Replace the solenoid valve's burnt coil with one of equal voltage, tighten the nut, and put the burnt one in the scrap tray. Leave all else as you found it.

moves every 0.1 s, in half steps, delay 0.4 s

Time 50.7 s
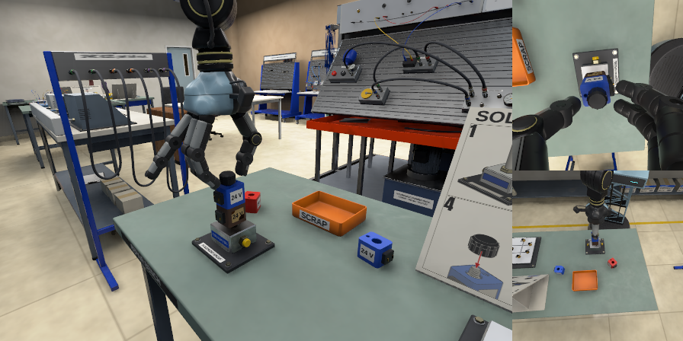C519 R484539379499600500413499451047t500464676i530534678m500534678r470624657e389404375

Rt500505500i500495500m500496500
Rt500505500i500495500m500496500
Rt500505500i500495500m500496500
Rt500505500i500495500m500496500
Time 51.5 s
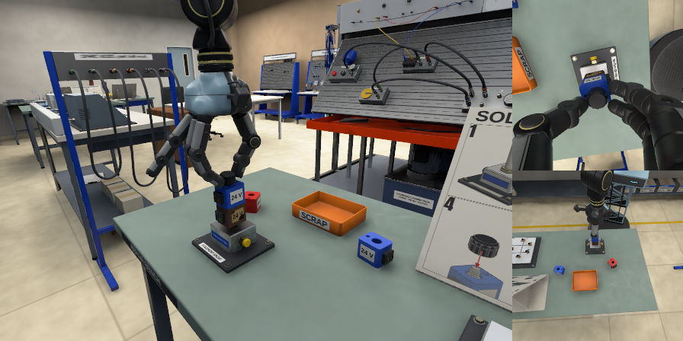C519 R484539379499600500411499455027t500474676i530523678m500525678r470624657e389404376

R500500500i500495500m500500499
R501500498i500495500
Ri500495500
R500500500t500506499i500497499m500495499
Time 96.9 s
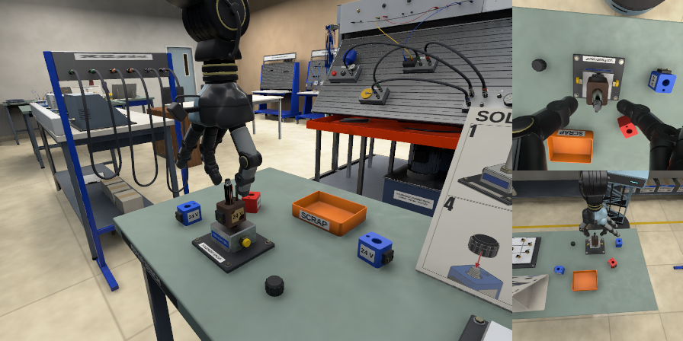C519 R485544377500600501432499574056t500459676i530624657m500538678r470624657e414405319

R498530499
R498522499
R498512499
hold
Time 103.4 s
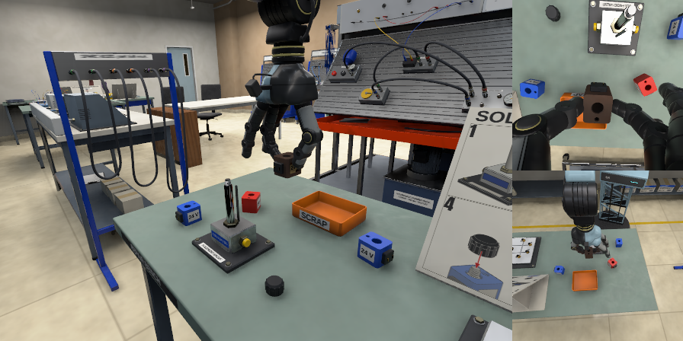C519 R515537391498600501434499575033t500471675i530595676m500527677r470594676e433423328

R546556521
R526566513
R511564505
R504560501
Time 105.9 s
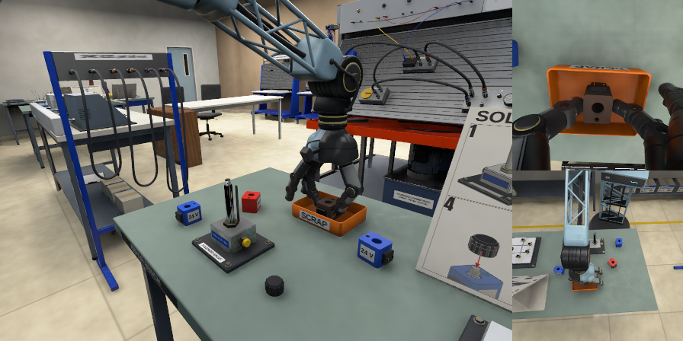C519 R540570402500600501434499575037t500469675i530595676m500529678r470594676e451458342

Rt500495500i500520488r500517491
Rt500498500i500516489m500502500r500516489
Ri500513490r500514489
Ri500510492r500511491
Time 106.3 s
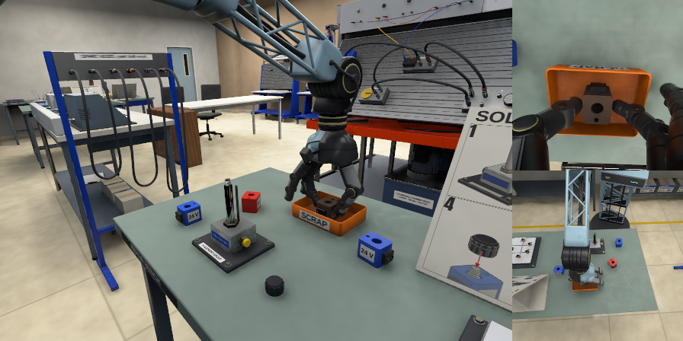C519 R540570402500600501434499575045t500465676i530599674m500533677r470599674e451458342

hold
Rr500504497
hold
hold
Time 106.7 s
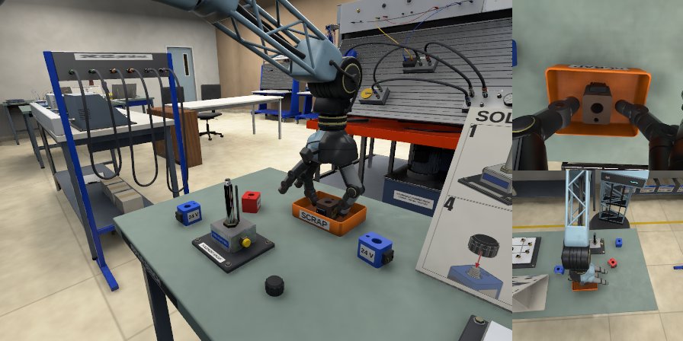C519 R540570402500600501434499575052t500461676i530620661m500536678r470619661e451458342

R501500498
R501502498
hold
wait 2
R500490500
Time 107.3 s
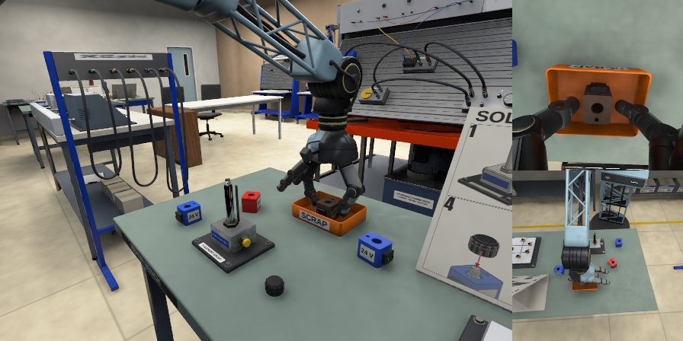C519 R540570402500600501434499575052t500461676i530624657m500536678r470625657e451458342

R500482500
R500470500
R498462499
R498448499
R501440498500498500500t500498500m500503500
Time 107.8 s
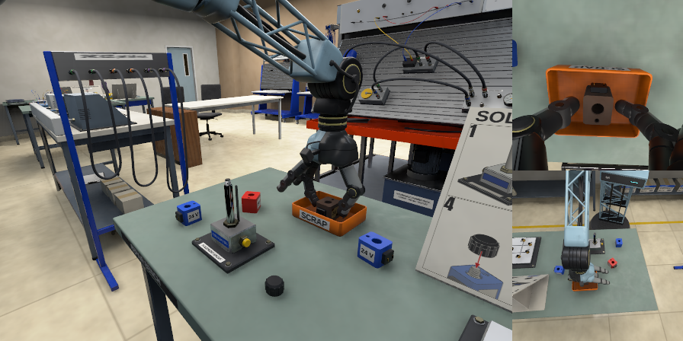C519 R540570402500600501434499575052t500461676i530624657m500536678r470625657e451458342

R505438489500490500500t500497500
R506446477499478502500
R511464468500468500500
R512484464500464500500
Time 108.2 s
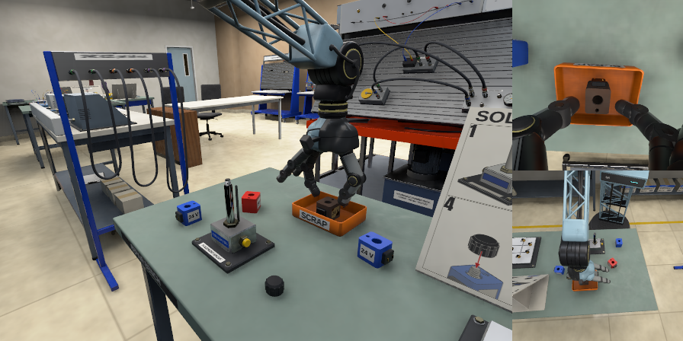C519 R540562402500600501434499575052t500461676i530624657m500536678r470625657e449453342

R512498462500462500500
R513502460500462500500
R513500458500462500500e510510463
R513500458500462500500
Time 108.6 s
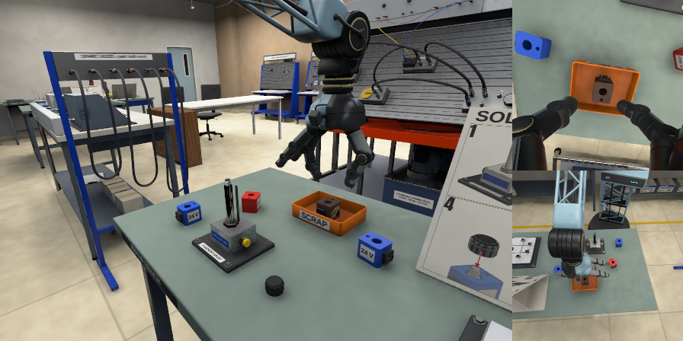C519 R541551399500600501426499567056t500459675i530624657m500539678r470625657e448449338

R513500458500462500500
R511498457500462500500
R511498459500462500500
R513500458498464499500
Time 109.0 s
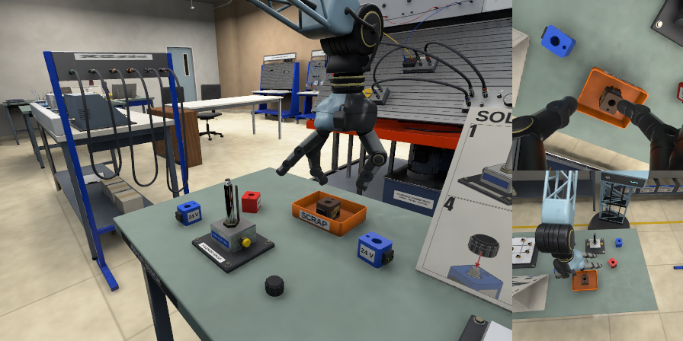C519 R544550390500600501409499541057t500459675i530624657m500539677r470625657e449450331

R513502460500464500500
R510502461500462500500
R511500457500462500500
R513498460500462500500
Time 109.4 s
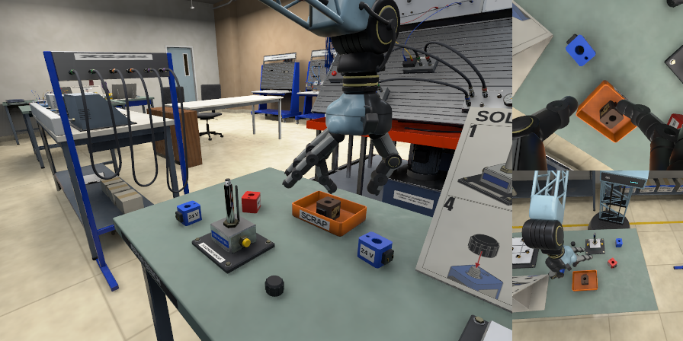C519 R547550381499600501401499514057t500459675i530624657m500539678r470625657e450451324

R512500462500462500500
R512504464500464500500
R507506473500470500500e508520469
R505512483500478500500e513534460
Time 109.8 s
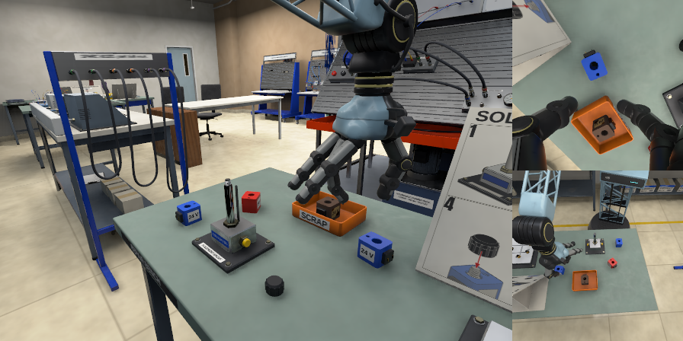C519 R549551373499600500401499489057t500459675i530624657m500539678r470625657e451452318

R504514485500482500500e519556445
R505522489500484500500e522576442
R505532489500486500500e521592444
R503536495500490500500e518588457
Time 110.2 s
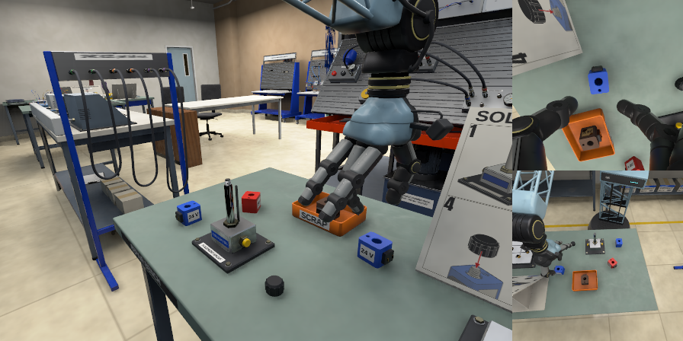C519 R552551365499600500408499461057t500459675i530624657m500539678r470625657e452455312

R501530496500494500500e512570470
R500516500e506540485
Re502516494
hold
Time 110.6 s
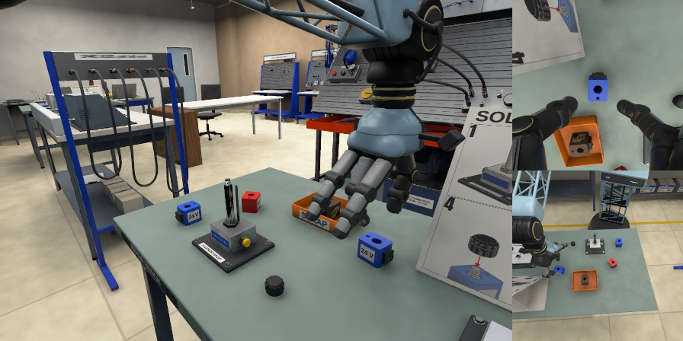C519 R553555363499600500414499449057t500459675i530624657m500539678r470625657e456469301

R500500500
R499502502
R497506503t500501500m500498500
R497512503t500505499i500497502m500492499r500497503
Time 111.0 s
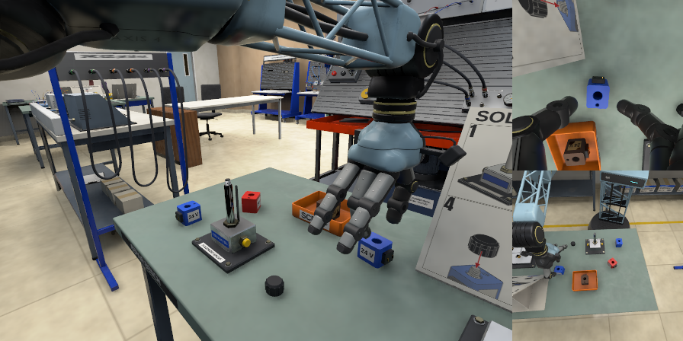C519 R553560362499600500415499447057t500459675i530624657m500539678r470625657e458479297

R498522501t500501500i500501499m500499500r500501500
R498532501m500501501
R498538501t500499501r500501499
R500540500e503524497
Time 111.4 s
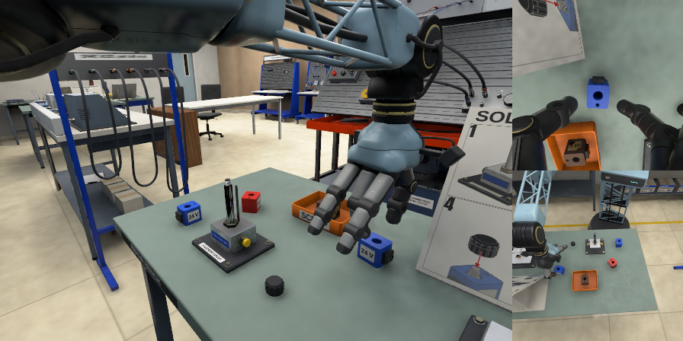C519 R553560362499600500415499447057t500459675i530624657m500539678r470625657e458479297

R500534500e503524497
R500524500r500502498
R499512502
R499504502
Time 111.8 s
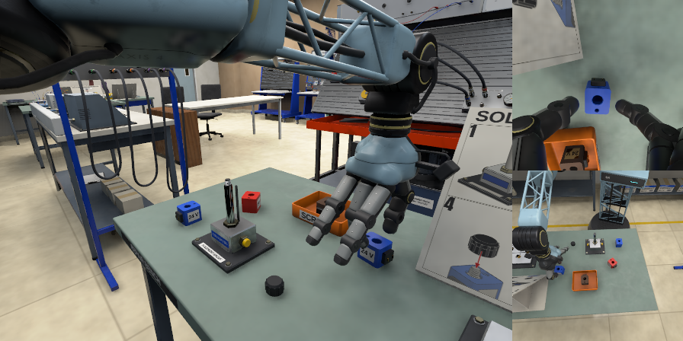C519 R553566363499600500415499447054t500460675i530625657m500537678r470624657e458482297

hold
Rt500503500m500497500r500502498
Rt500505500m500495500
Rt500505500m500495500
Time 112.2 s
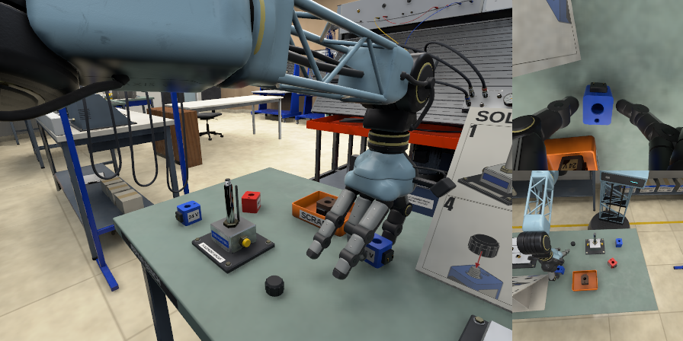C519 R553572363499600500415499447055t500460676i530625657m500538678r470623659e459485297

Rt500505500m500495500
Rt500505500m500495500
Rt500505500m500495500
Rt500505500m500495500
Rt500505500m500499500
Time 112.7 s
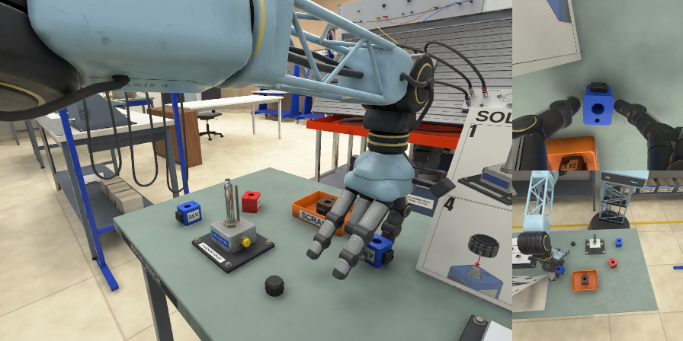C519 R553572363499600500415499447047t500463676i530625657m500534678r470622659e459485297

Rt500502500m500496499
Rt500514495i500495504m500477492r500500499
Rt500525490i500493506m500460482r500496503
Rt500532486i500493506m500453475r500493506
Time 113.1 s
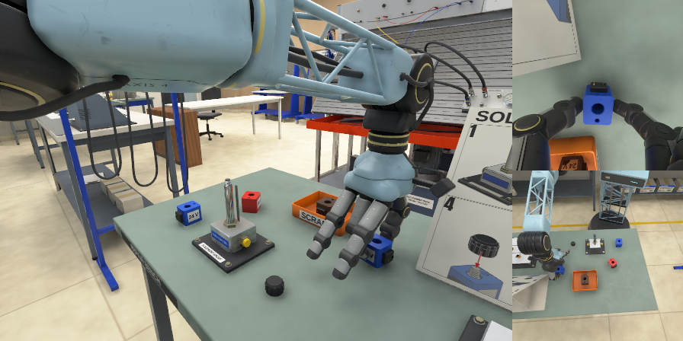C519 R553572363499600500415499447038t500469676i530625657m500529679r470622659e459485297

Ri500492506m500454476r500494505
Ri500492506m500453476r500495503
Ri500492506r500495503
Ri500492505r500497502
Ri500492505
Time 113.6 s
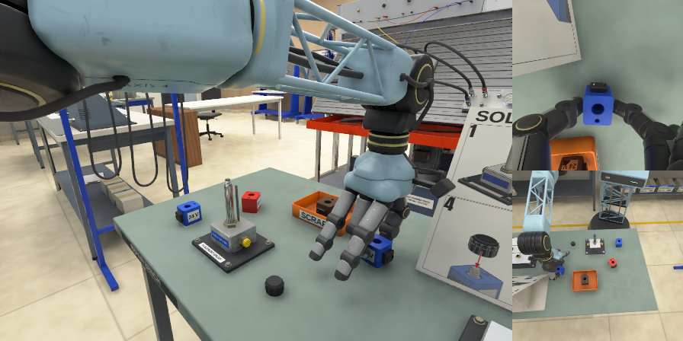C519 R553572363499600500415499447033t500471675i530619662m500527678r470615665e459485297

R500496500i500492505r500503498
R500490500i500492505
R498482499i500492504
R498470499
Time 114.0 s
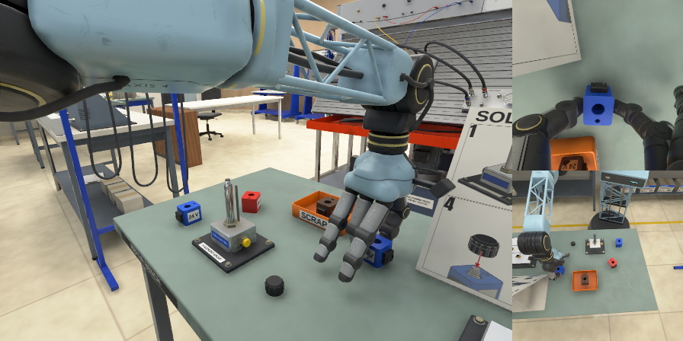C519 R553572363499600500415499447033t500471675i530610668m500527678r470605672e459486297

R498460499500502500500
R498448501500504500500i500497501
R493438502500508500500
R485428502500512500500e490464489
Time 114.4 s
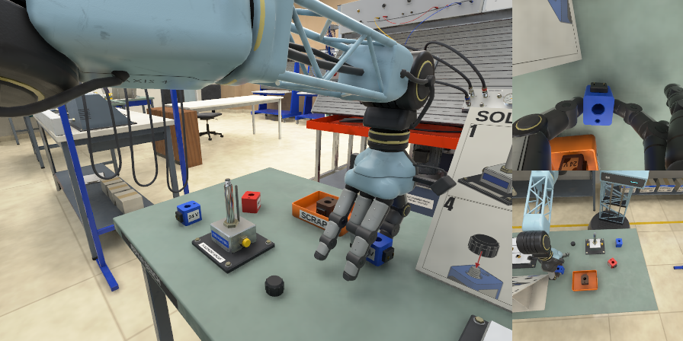C519 R553570363499600500415499447033t500471675i530600674m500527678r470605672e459484297

R474426504498520499500
R459434508500528500500
R449444511500534500500
R443452514499536502500
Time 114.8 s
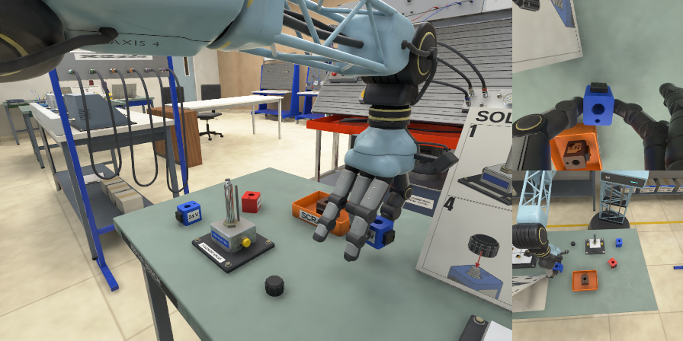C519 R552560363499600500414499450033t500471675i530595676m500527678r470605672e458478297

R443456512499536502500
R444456514501536502500e479458478
R446456510501536502500e480460480
R443458512499538502500e477456484
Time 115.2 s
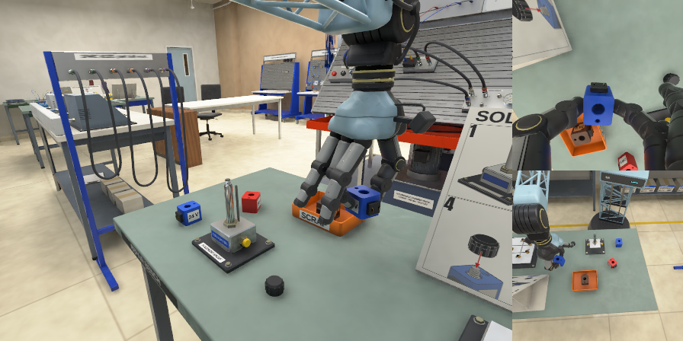C519 R544547365500600500406500467033t500471675i530595676m500527678r470605672e454468292

R443458514499538502500
R443462514499536502500
R443468514501536502500
R437476512502536501500
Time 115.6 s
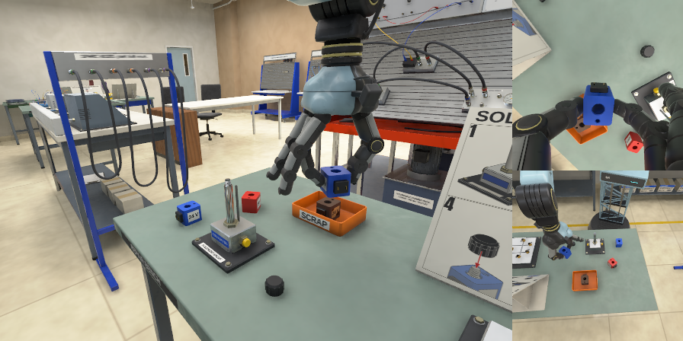C519 R532538367500600500400500493033t500471675i530595676m500528678r470605672e449458287

R433482511500536500500e471458484
R432488513499536502500
R432492515501536502500
R430492513501536502500
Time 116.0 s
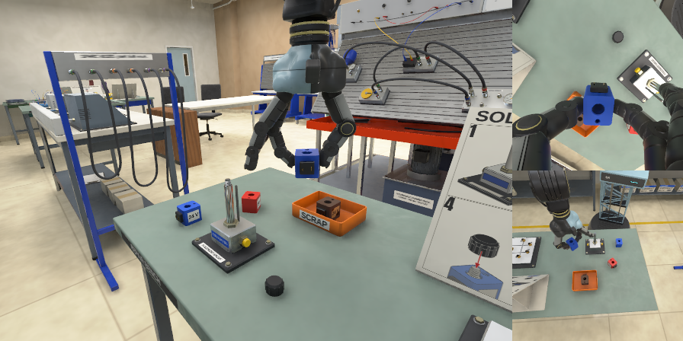C519 R522531370500600500401500517033t500471675i530595676m500528678r470605672e444447284

R429492510499536502500
R435496512499534502500e474464497
R441500511501532502500
R450504509501528502500
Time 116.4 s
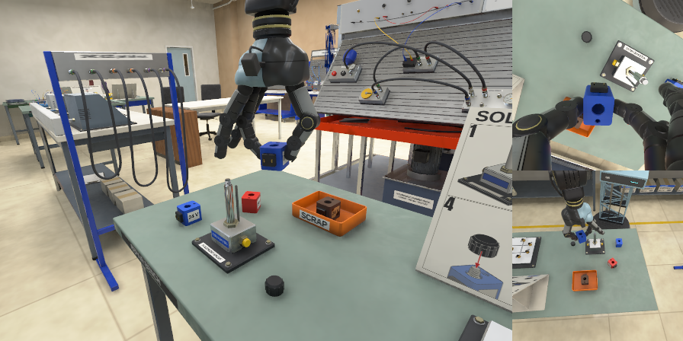C519 R506528373500600500411500546033t500471675i530595676m500528678r470605672e437438282

R458508510499522502500
R473516507500514500500
R489522503500508500500
R498520499
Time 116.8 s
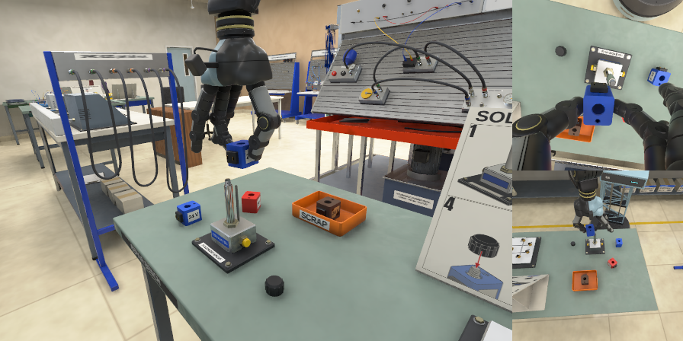C519 R492527375500600501426500567033t500472675i530595676m500528678r470605672e431429281

R500512500
hold
hold
hold
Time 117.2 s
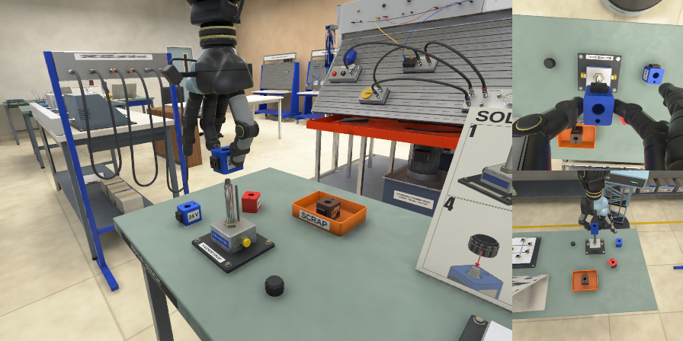C519 R486531377500600500434500575033t500472675i530595676m500528678r470605672e429426283

R499502502502502501500
R499506504503502503500
R499510502
R500512500e508512494
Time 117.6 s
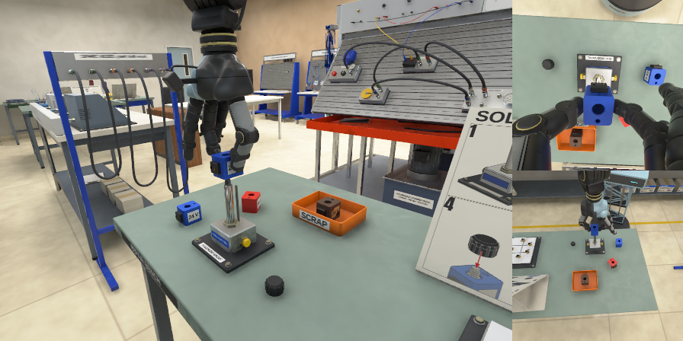C519 R486532377500600500434500575033t500472675i530595676m500528678r470605672e430427283

R500512500
R500512500
R500510500
R500510500
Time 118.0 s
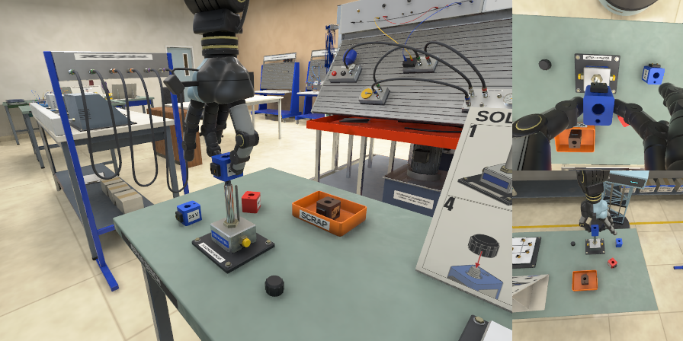C519 R486534377499600502435498576033t500472675i530595676m500528678r470605672e431428282

R500508500
R499508502
R498506501
R500506500
